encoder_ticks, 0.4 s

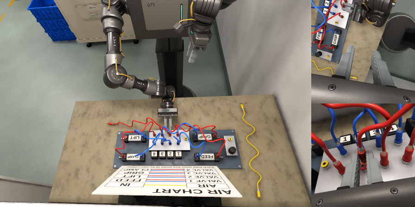R joints 70 2 -122 89 -22 -85 -37, 582 1 100, 91 2 -41, 2 -100 0, 12. L joints 144 25 -111 122 -53 34 -69, 422 108 495, 11 -20 -97, -99 -12 -9, 30. Torso joints 886. Base. Camera 948 51 1048, -49 -12 -87, -5 99 -11
2841,2066,657,3066,1803,1084,1628,12,3682,2334,784,3433,1442,2433,1261,30,886,0,0,2048

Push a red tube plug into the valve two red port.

2840,2063,657,3062,1803,1085,1629,0,3682,2334,784,3434,1441,2433,1261,30,886,0,0,2048
